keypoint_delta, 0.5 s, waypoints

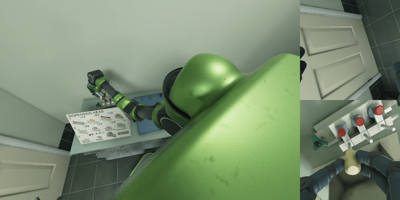R -410 675 499, 6 100 -6, 98 -7 -17, 15, tips 0 -15 145, 12 16 146, -12 18 147. L -569 809 -163, -65 71 28, 65 71 -27, 126, tips 0 75 145, 12 -74 147, -12 -74 147. Base. Head -52 55. Camera 919, 0 82 57, 100 0 0

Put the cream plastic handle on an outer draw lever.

R500504499513498499486500503t500504499i500497499m500495499 L501500500499500500499499500 B500500500 E500500
